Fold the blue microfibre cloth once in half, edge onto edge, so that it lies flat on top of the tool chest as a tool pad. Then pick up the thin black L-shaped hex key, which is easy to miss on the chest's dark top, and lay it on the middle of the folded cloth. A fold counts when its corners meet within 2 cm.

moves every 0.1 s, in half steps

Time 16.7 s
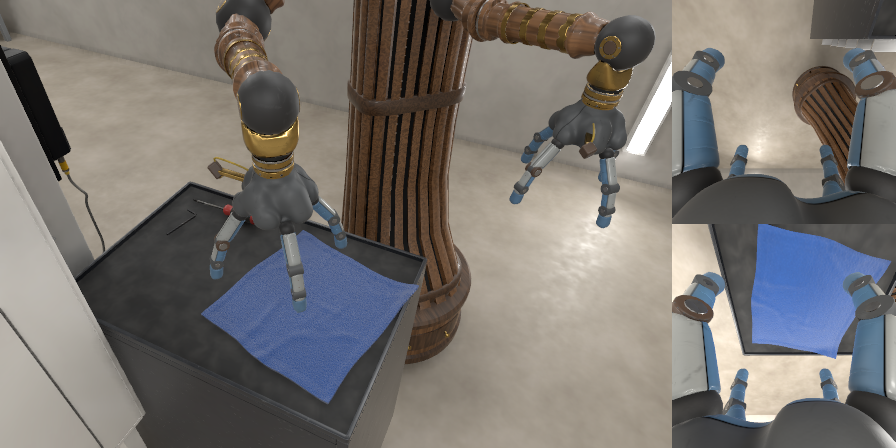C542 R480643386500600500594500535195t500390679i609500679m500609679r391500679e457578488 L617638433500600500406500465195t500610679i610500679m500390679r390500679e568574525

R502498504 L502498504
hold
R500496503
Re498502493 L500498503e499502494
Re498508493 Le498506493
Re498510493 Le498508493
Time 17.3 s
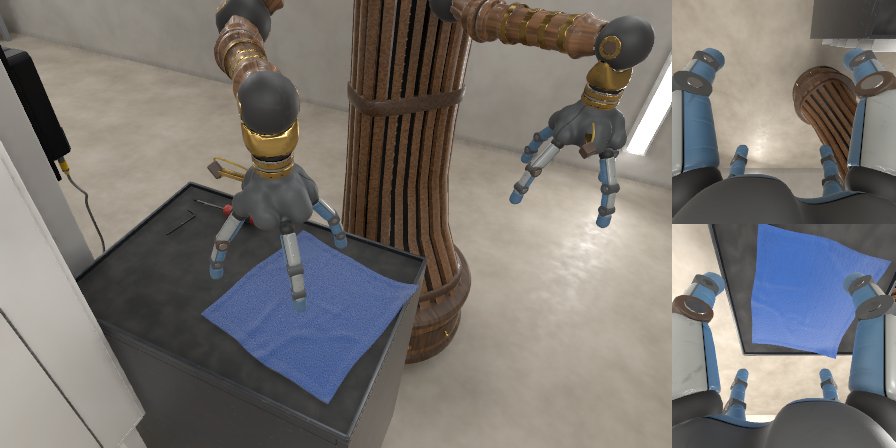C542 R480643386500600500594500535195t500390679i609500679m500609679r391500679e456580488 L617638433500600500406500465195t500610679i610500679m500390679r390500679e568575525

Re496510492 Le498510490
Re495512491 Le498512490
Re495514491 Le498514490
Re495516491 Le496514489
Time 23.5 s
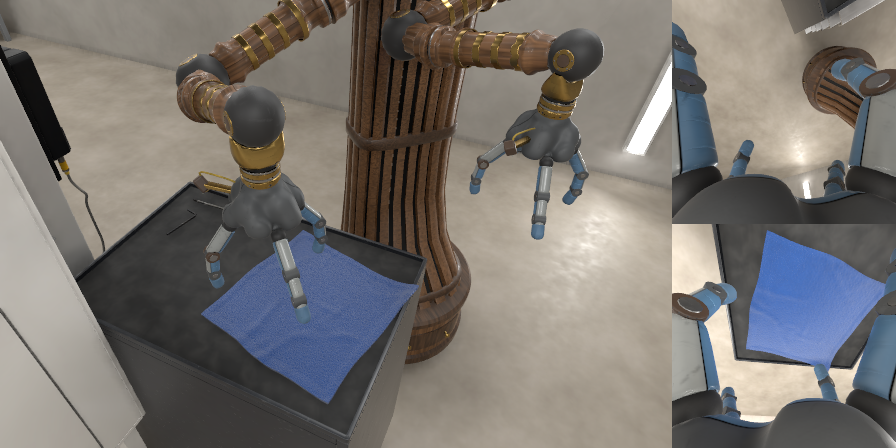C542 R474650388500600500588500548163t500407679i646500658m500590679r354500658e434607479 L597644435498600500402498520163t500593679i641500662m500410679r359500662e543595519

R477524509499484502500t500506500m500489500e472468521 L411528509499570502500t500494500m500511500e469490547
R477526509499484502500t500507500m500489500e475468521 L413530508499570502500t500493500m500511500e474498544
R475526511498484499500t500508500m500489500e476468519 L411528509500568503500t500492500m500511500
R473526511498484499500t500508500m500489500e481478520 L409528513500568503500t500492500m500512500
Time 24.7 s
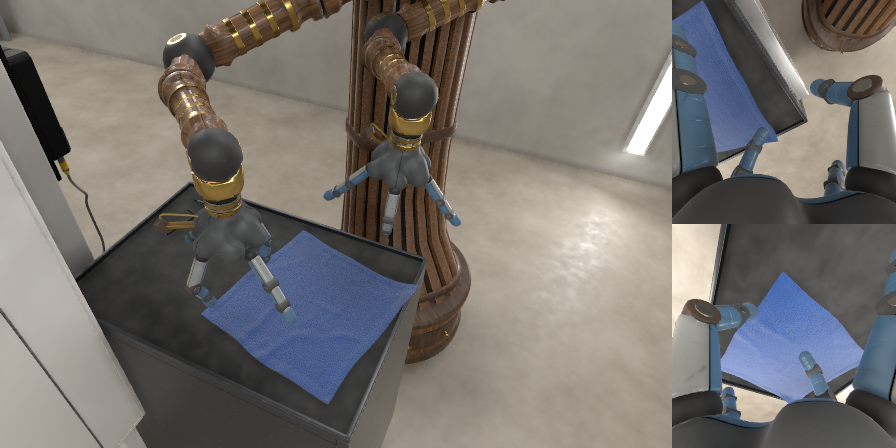C542 R457670393500600500565500576088t500440679i646500658m500547679r354500658e424601492 L531666442495600504528498596088t500560679i641500662m500453679r359500662e535604543

R477526509500490500500t500513500m500487500 L394534511498556506500t500487500m500513500e503508500
R475528511499492502500t500513499m500487499 L393534510498548506500t500487500m500513500e502502494
R475526511499494502500t500513499m500486499 L392534511499536507500t500487500m500513500e505500488
R474526509500496500500t500513500m500494500 L393534513499522507500t500487499m500506499e508504481
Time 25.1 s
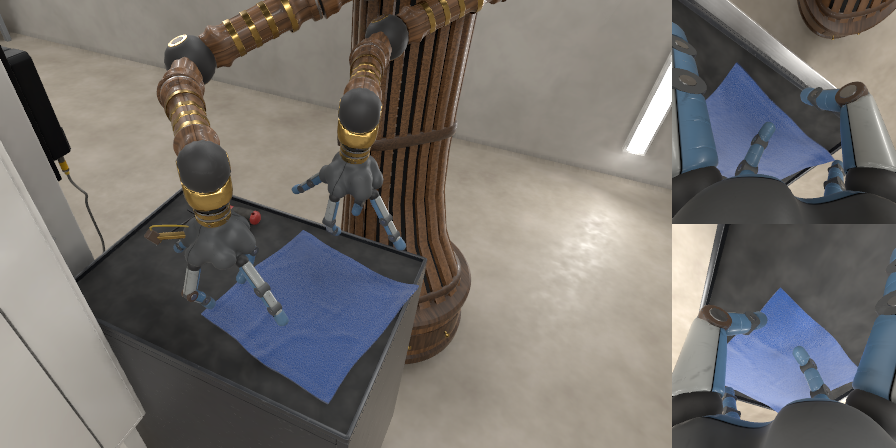C542 R452676395500600500561500579060t500454679i646500658m500534679r354500658e424603496 L510673444494600506557499582060t500546679i641500662m500466680r359500662e536605543

R474526509t500512500m500495500 L394534511499510504500t500487499m500506499
R475524511t500512500m500497500 L396536509499502504500t500487500
R481520510t500501499m500496499 L411530509t500499499i504500496m500505498r496500496
R486516507t500505497i496500503m500488495r504500503 L440520507499498504500t500501500i505500496m500500501
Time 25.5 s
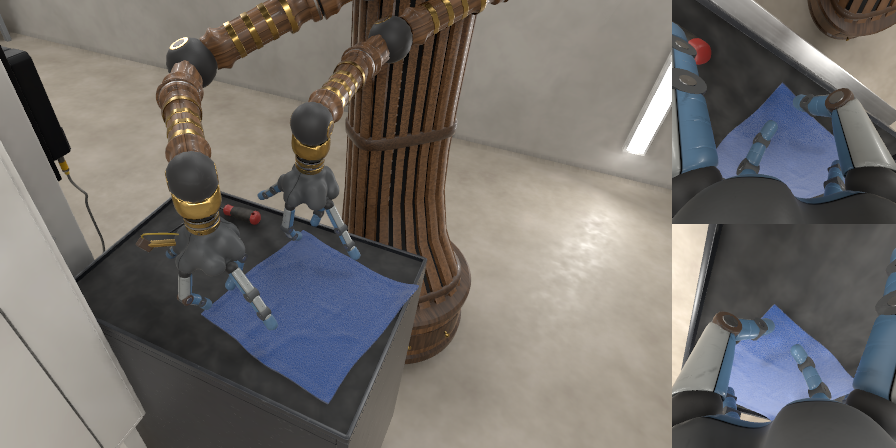C542 R446682397500600500560500580041t500467678i646500658m500528679r354500658e424606499 L485682447493600507561499579040t500533678i641500662m500473678r359500662e537604536

R493506505t500503500i501500500m500499500r499500500 L468508504t500496500m500500501
R499500504t500502501m500502501 L492500501t500491498i503500497m500508497r496500497
Rt500501502 L502496501t500500501i502500498m500501500r495500496
Rt500501499i500500501m500498499r500500501 Lt500499501i503500497r495500495
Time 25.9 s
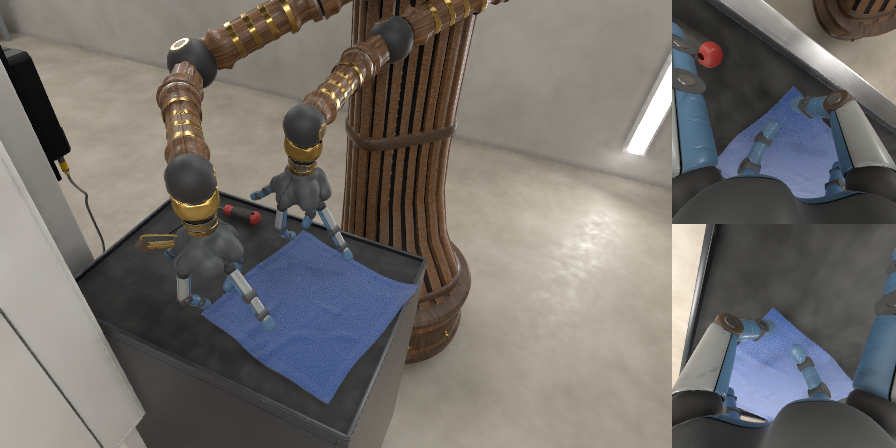C542 R445683397500600500561500580037t500470679i646500657m500527678r354500657e424606499 L482683447492599506561500579034t500529678i642500661m500475678r356500659e538603535

Rt500507497i494500505m500489495r506500505
Rt500500501i499500500m500501500r501500500 Lt500498500r497500497
Rt500502500i499500500m500499500r501500500 Li505500496m500499500r497500497
R502494504t500498502i507500494m500507503r493500494 L505496504r497500497
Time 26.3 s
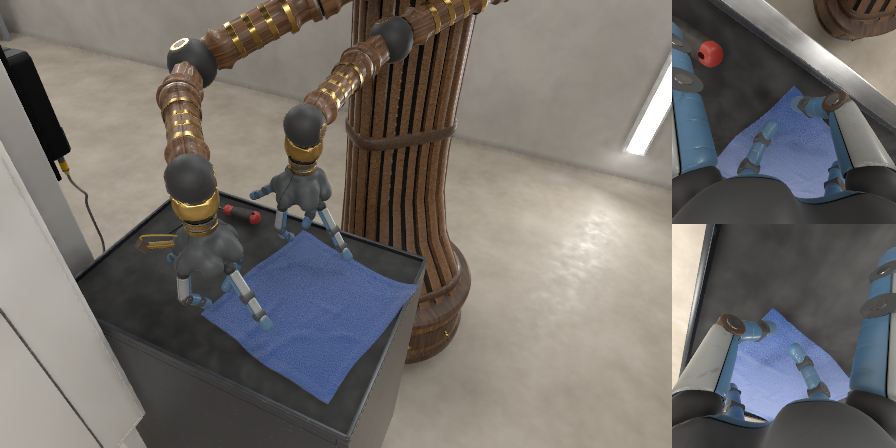C542 R445683397500600500561500580031t500473678i640500663m500523677r360500663e424606499 L483683447492599506561500580035t500528679i644500659m500473679r358500661e538603535

Ri508500493r492500493 L505496504i503500497r497500497
Ri505500496r495500496 Lr497500497
Ri502500498r498500498 Lr497500497
Rt500501500
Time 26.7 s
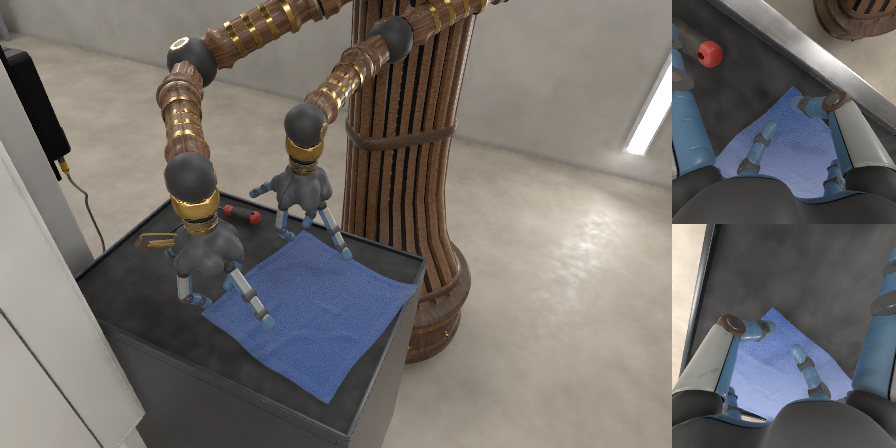C542 R445682397500600500561500580036t500472679i645500658m500527678r355500658e424606499 L483683447492599506560500580036t500528679i646500657m500472679r360500663e538603535

R503502503 L502500501r497500497
R503512503500498500500 L499510502r497500497
R504522501 L499516502498498499500r497500497
R504520501499498502500 L499510502
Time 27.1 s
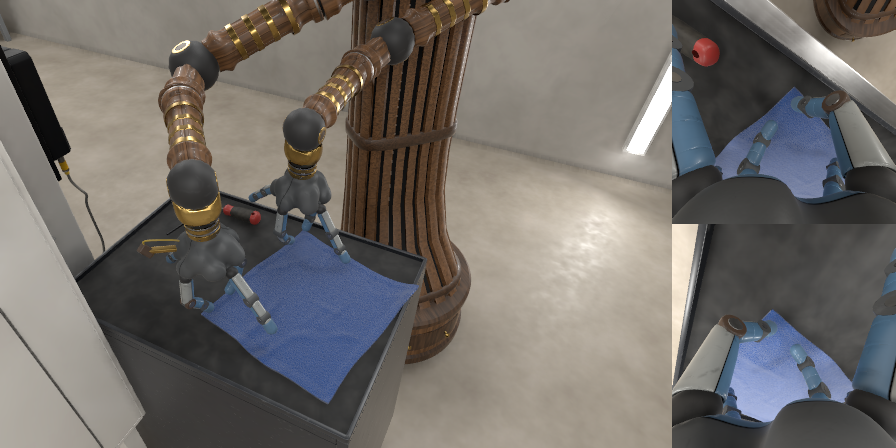C542 R446686397500600500560500580035t500473679i646500657m500527678r354500657e424608499 L482685446492600506560500580036t500528679i646500657m500472679r363500665e538604534

L499502502498498499500
R503496503
L502498504500500500500r494500495
R502500501 L502500504
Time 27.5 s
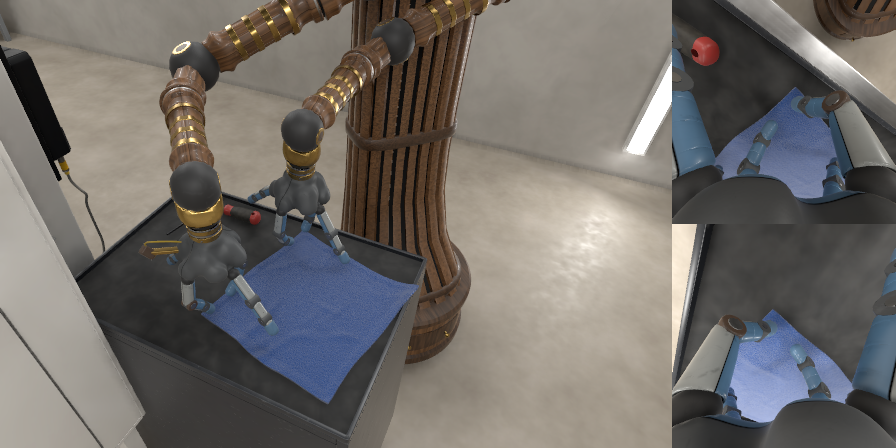C542 R446687397499600500559501580035t500473679i646500657m500527678r354500657e425608499 L482686446493600505559500581036t500528679i646500657m500472679r362500665e539604534

L502502504
R500500503 L502502504r495500496
R502500504 L502500504r495500496
R502500504 L502500504r495500496
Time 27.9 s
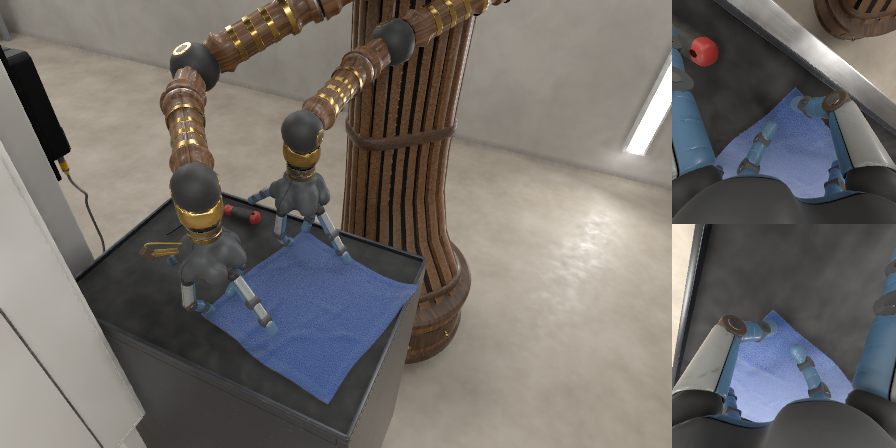C542 R446687397499600500559500580035t500473679i646500657m500527678r354500657e425609499 L482686446493600505559500581036t500528679i646500657m500472679r358500661e539604534

L502502504r496500496
R500500503
L503500503
R502500501
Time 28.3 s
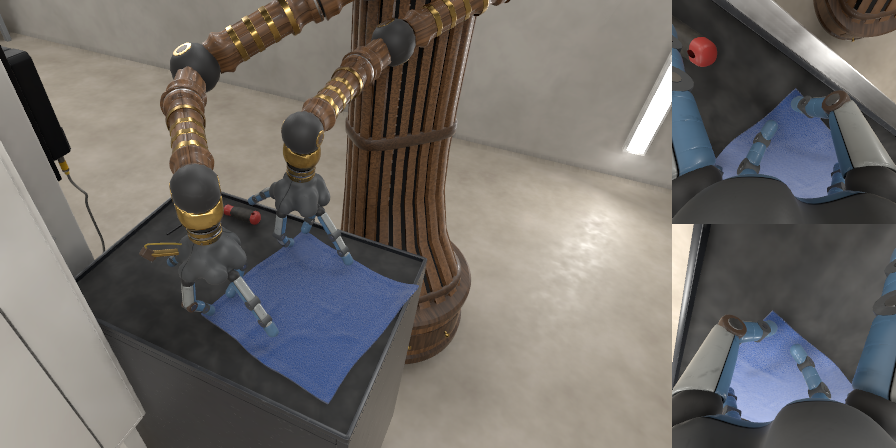C542 R446688397499600500559500580035t500473679i646500657m500527678r354500657e425609499 L482687446493600505559500581036t500528679i646500657m500472679r355500658e539605534

hold
hold
hold
R502498504 L500502503
R502500504501500498500 L500506503
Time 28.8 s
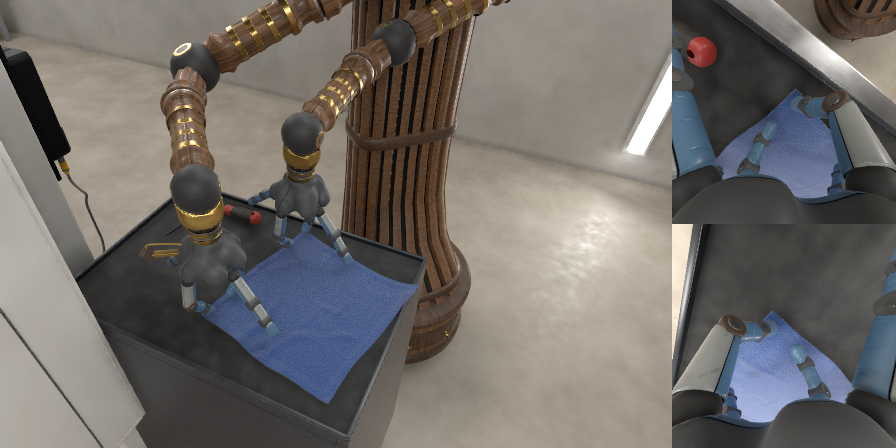C542 R446688397500600500559500580035t500473679i646500657m500527678r354500657e425609499 L482688446493600505559500580036t500528679i646500657m500472679r354500657e539605533

R500502503 L502508504
R500504503 L502508504
R502508504 L503510503
R502510504t500499500 L503510503
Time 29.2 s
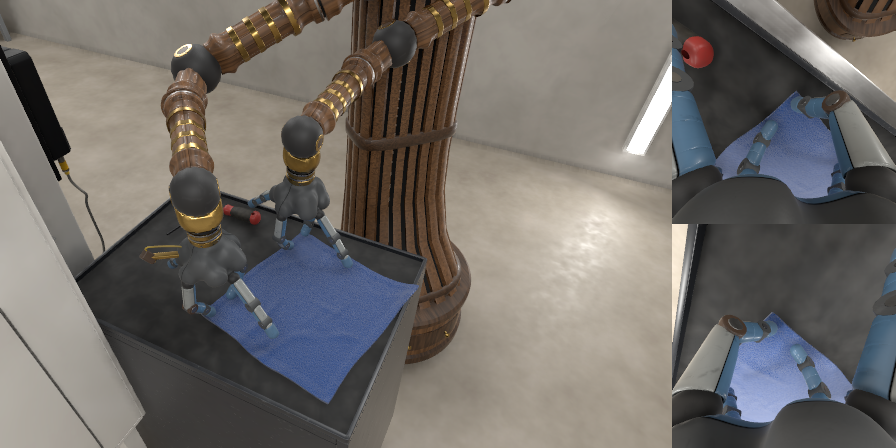C542 R446689397500600500559500581034t500473679i646500657m500527678r354500657e425609499 L482689446493600505559500580035t500527679i646500657m500473679r354500657e540605533

R500498503 L502498504
Rm500501501
hold
hold
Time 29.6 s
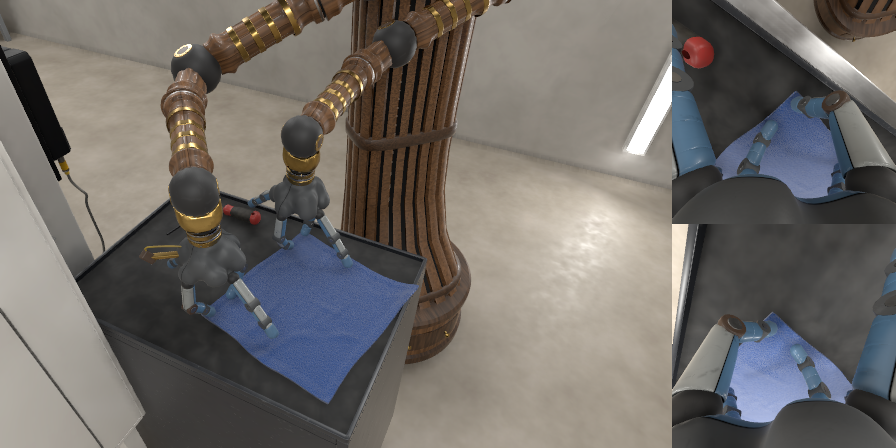C542 R446689397500600500559500581035t500473678i646500657m500527679r354500657e425609499 L482689447493600505559500580035t500527679i646500657m500473678r354500657e540605533

Lm500499501
hold
Lt500501501
Rt500498501m500501501 L503500503
R502500504 L503502503
hold
Lt500502500m500498500
Rm500502501
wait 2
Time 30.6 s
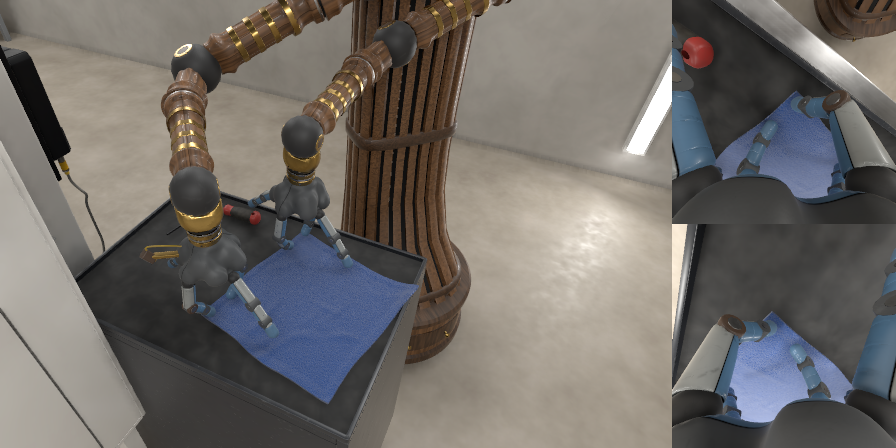C542 R446689397500600500559500580035t500472679i646500657m500527679r354500657e425610499 L482689447493600505559500581036t500528678i646500657m500472678r354500657e540606533

R502502501m500503501 Lm499498501
L502504504t500499500i499500501m500501500
Lt500496499i494500505m500506498r505500505
Li493500506r508500506
Li492500506
Li492500506m500502499r506500505
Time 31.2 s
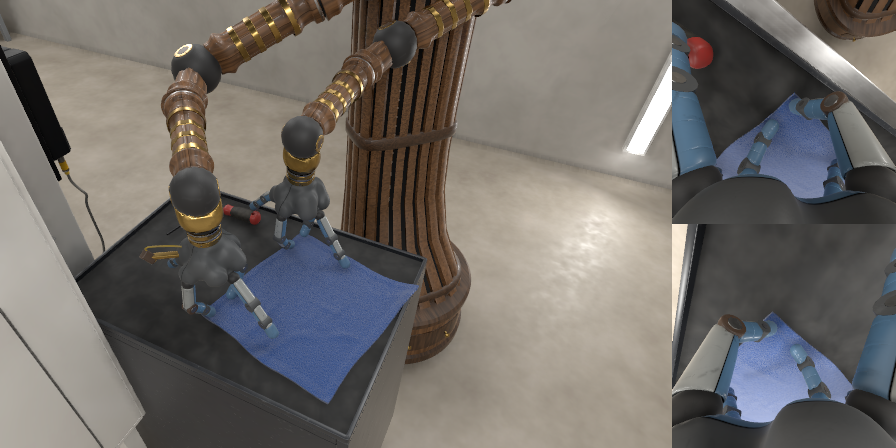C542 R446689397500600500559500580035t500472679i646500657m500527679r354500657e425610499 L482690447493600505559500581029t500524677i641500662m500475677r360500663e540606533

Rm500503500 Lt500501500i492500506m500501500
Lt500502501i496500503m500500501r497500497
Li499500500m500499501r496500497
Li503500498r495500496
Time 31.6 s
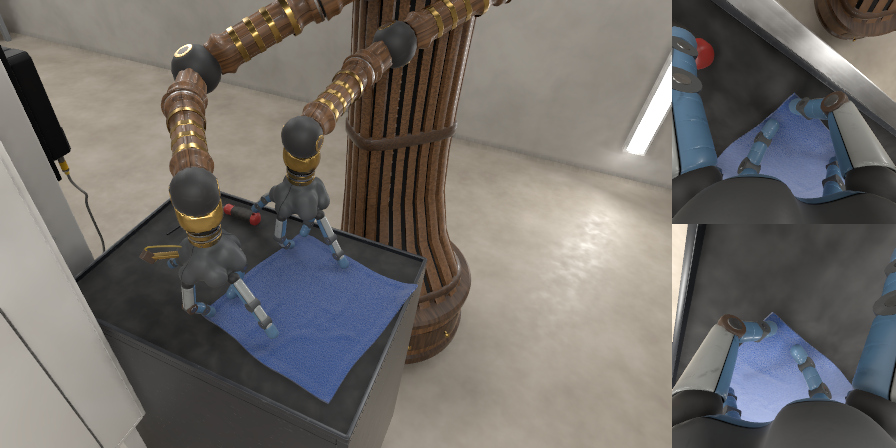C542 R446689397500600500559500580036t500473679i646500657m500528678r354500657e425610499 L482689447493600505559500581028t500524677i634500667m500476678r364500666e540606533

Rt500499501 Li504500497r494500495
Rt500503499i497500502m500497499r503500502 Lt500502501i505500497m500498501
Rt500505498i493500506m500493497r507500506 Li504500497m500499501r497500497
R503502505t500510495i492500506m500485493r508500506 L502504501t500496499i501500499m500507497
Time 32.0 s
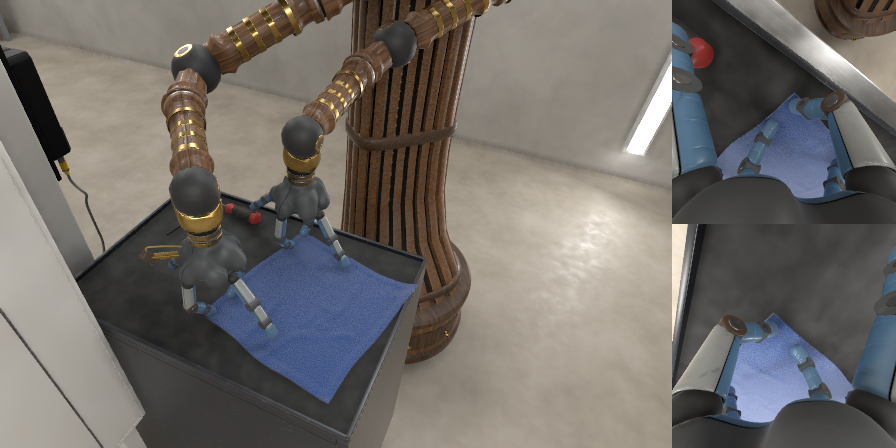C542 R446689397500600500559500580034t500474678i644500659m500528678r356500659e425610499 L482689446493600505559500581029t500524677i640500663m500476678r361500663e540606533

R504502508t500515492i492500506m500477488r508500506 L498504499t500489495m500517491r499500499
R504500508t500515491i492500506m500478487r508500506 L498504499t500483490i498500502m500526484r502500502
R505498507t500510495i492500505m500485492r508500505 L498502499t500486492i498500502r505500504
R506498508t500505498i492500505m500493497r508500505 L497500497i496500503m500512493r507500505
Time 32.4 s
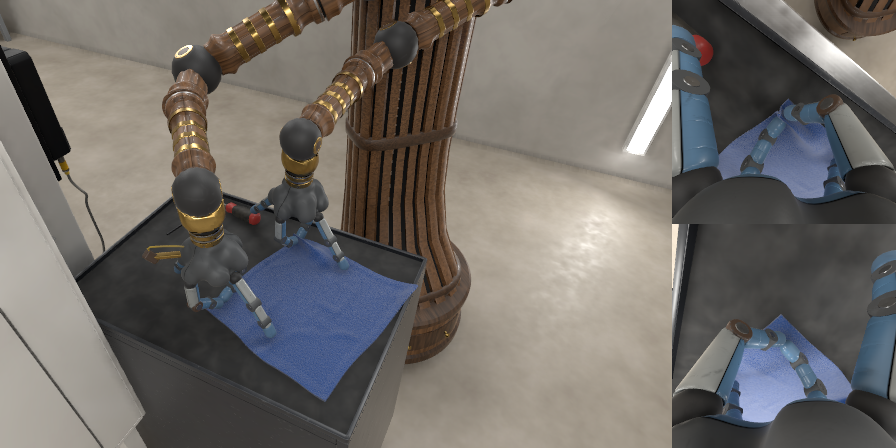C542 R447690398500600500559500580000t500490670i633500667m500505666r367500667e425610500 L481690445493600505559500581003t500513672i636500666m500491670r362501664e540605531

R500498503t500487509i513500490m500517512r487500490 L502498504500500500500t500492496i494500504
Rt500493508m500514512 L505498507r507499505
Rt500501506m500512510 Lt500489495i496500502m500513493r507500505
Rt500509503m500502503 Lt500488494i494500504m500514492r507500505
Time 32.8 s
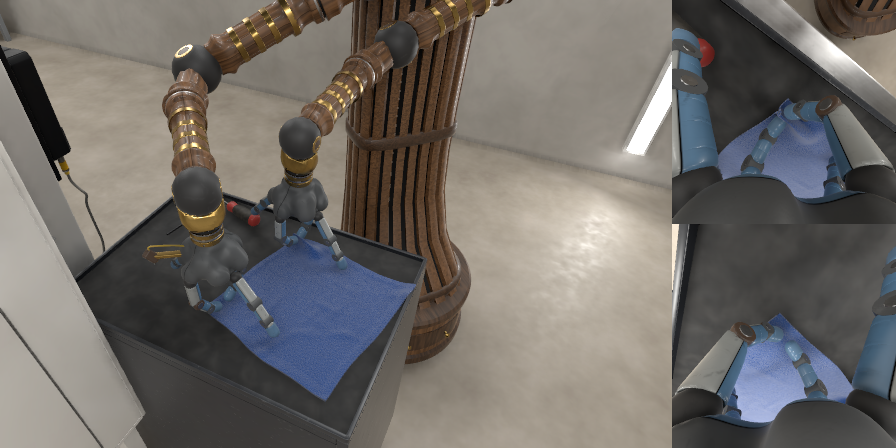C542 R446690398500600500559500580009t500487677i645500659m500516677r355500659e425610500 L481690445494600505559500581002t500514674i633500668m500491670r366500667e540605531

Rt500509502m500499502 Li492500505m500515492r506500504
R503502503t500507501m500497501 Lt500487493i492500505m500516491r505500503
Rt500505501m500497501 Lm500516490
Rm500495500 Lm500517489r506500504
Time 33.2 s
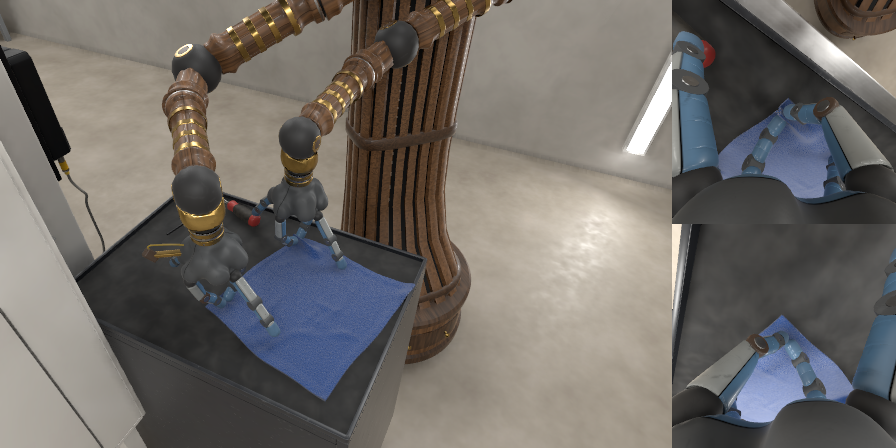C542 R446689398500600500559500580000t500496679i646500658m500515679r354500658e425610500 L481690445494600505559500581002t500513675i629500670m500491673r367500668e540605531

Rm500495500 Lt500486491i494500504r508500505
Rm500494499
Rt500506497i499500501m500491495r501500501 Li495500503m500518488
Rt500515492i494500505m500480487r506500505 Li497500502r507500505
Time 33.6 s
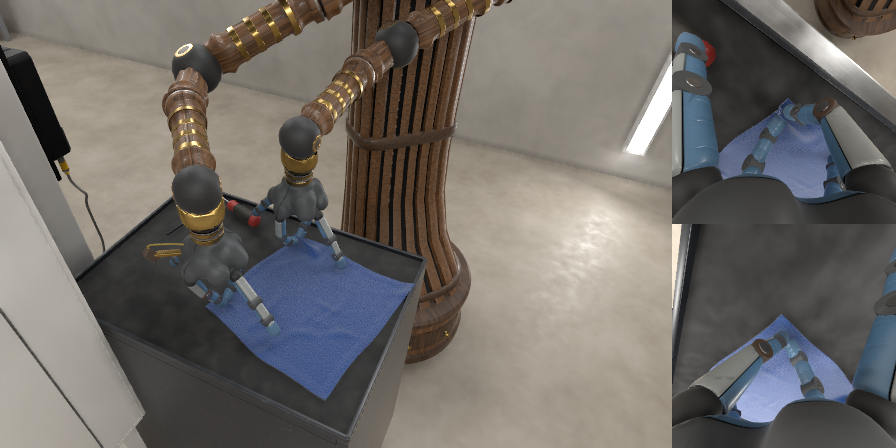C542 R446689398500600500559500580000t500497680i646500658m500512680r354500658e425610500 L481689445494600505559500581001t500512675i628500671m500491673r369500669e540605530

Rt500523487i492500506m500470479r508500506 Lr508500505
Rt500524485i492500506m500469477r508500506 Li497500502r506500504
Ri492500506m500469478r508500506 Li497500502r502500501
Ri492500505r508500505 Li498500501r504500502
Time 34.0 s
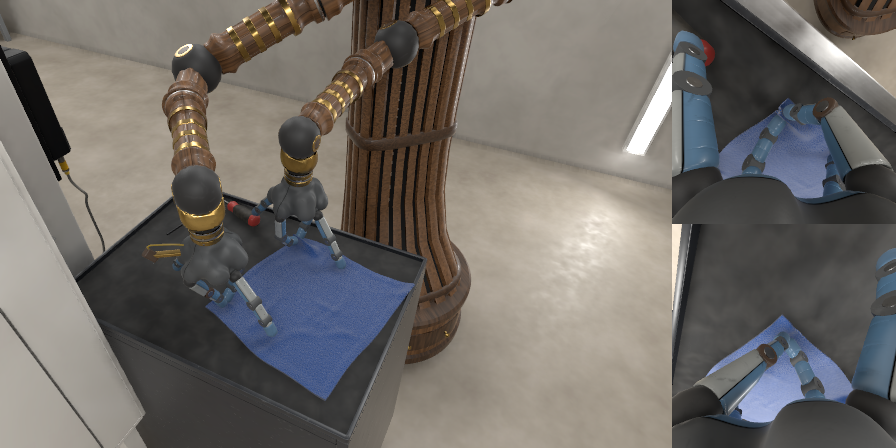C542 R446689398500600500559500580000t500499680i636500665m500512679r364500665e425610500 L481689445494600505559500581001t500512675i630500670m500491673r369500670e540605530

Ri492500505r508500505
Ri492500505r508500505 Lr507500504
Ri492500505r508500505 Li495500503r508500505
Ri492500504r508500504 Li494500504
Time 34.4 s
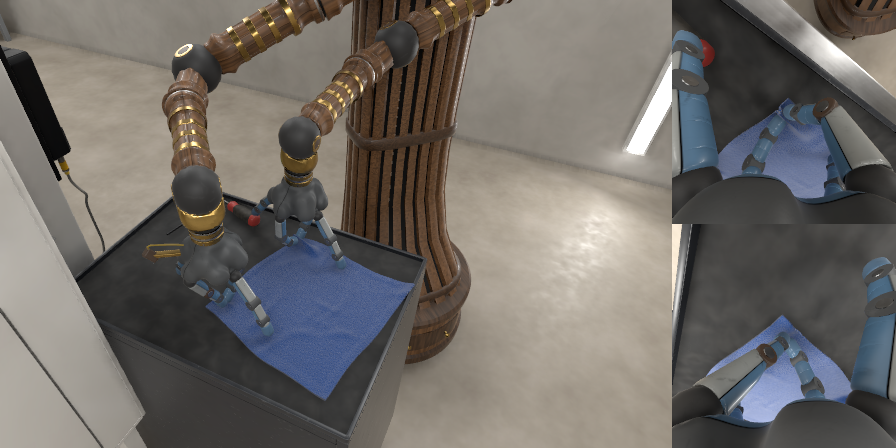C542 R446689398500600500559500580000t500499680i626500671m500512679r374500671e425610500 L481689445494600505559500581001t500512675i630500670m500491673r369500669e540605530

Ri492500504r508500504 Lr508500505
Ri493500504r507500504
Li497500502
Ri496500502r504500502
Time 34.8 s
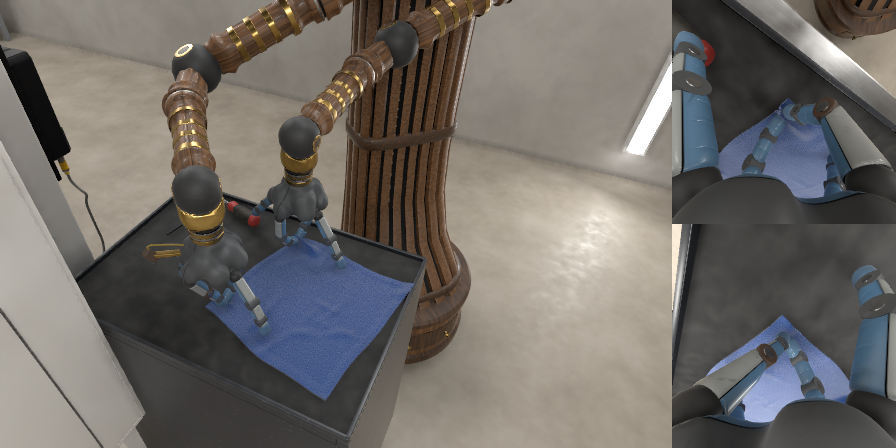C542 R446689398500600500559500580000t500499680i619500675m500512679r381500676e425610500 L481689445494600505559500581001t500512675i630500670m501491673r370500670e540605531

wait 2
Li497500502
hold
Li498500501
hold
Li497500502
Li495500503
Rt500522487i501500500m500471479r499500500
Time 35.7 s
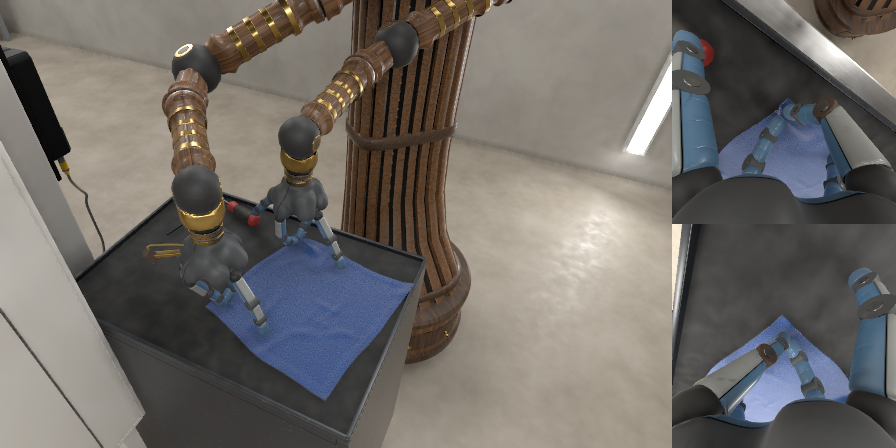C542 R446689398500600500559500580000t500499680i615500677m500512679r385500677e425610500 L481689445494600504559500581001t500512675i631500670m501491673r370500670e540605531

R502498504t500508494i511500495m500484488r489500495 Li496500503
R502492504t500486499i517500491m500507498r483500491 Li495500503
R502486501t500474499i525500484m500519501r475500484 Li495500503
R503482505t500473500i521500485m500518502r479500485 Li497500502
